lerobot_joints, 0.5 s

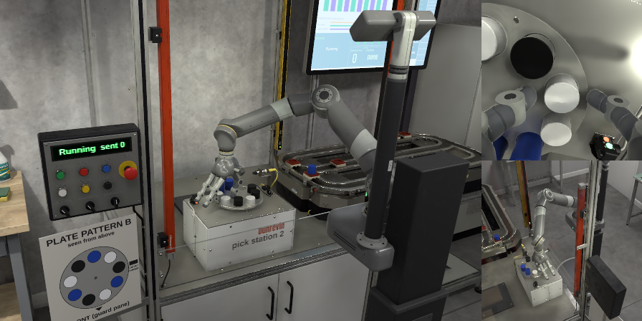R joints -1 54 52 84 -67 77 -65, 586 348 1013, 0 0 -100, -25 97 0, 56, tips 0 -41 175, 30 125 157, 0 39 178, -30 122 159. Torso joints 839. Base. Camera -949 1052 1833, 83 -42 -36, -44 -90 3
{"j1.pos": -1.0, "j2.pos": 54.2, "j3.pos": 52.5, "j4.pos": 83.5, "j5.pos": -66.6, "j6.pos": 76.6, "j7.pos": -64.7, "grip.pos": 37, "thumb_x.pos": 0.0, "thumb_y.pos": -40.7, "thumb_z.pos": 175.5, "index_x.pos": 30.3, "index_y.pos": 124.8, "index_z.pos": 156.7, "middle_x.pos": 0.0, "middle_y.pos": 39.0, "middle_z.pos": 178.4, "ring_x.pos": -30.3, "ring_y.pos": 122.1, "ring_z.pos": 159.3, "t1.pos": 838.7, "forward.pos": 0.0, "left.pos": 0.0, "turn_left.pos": 0.0}

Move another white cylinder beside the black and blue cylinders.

{"j1.pos": -1.0, "j2.pos": 54.1, "j3.pos": 52.5, "j4.pos": 83.7, "j5.pos": -66.6, "j6.pos": 76.4, "j7.pos": -64.5, "grip.pos": 22, "thumb_x.pos": 0.0, "thumb_y.pos": -31.8, "thumb_z.pos": 175.4, "index_x.pos": 30.3, "index_y.pos": 124.9, "index_z.pos": 156.6, "middle_x.pos": 0.0, "middle_y.pos": 28.1, "middle_z.pos": 177.9, "ring_x.pos": -30.3, "ring_y.pos": 124.8, "ring_z.pos": 156.7, "t1.pos": 838.7, "forward.pos": 0.0, "left.pos": 0.0, "turn_left.pos": 0.0}
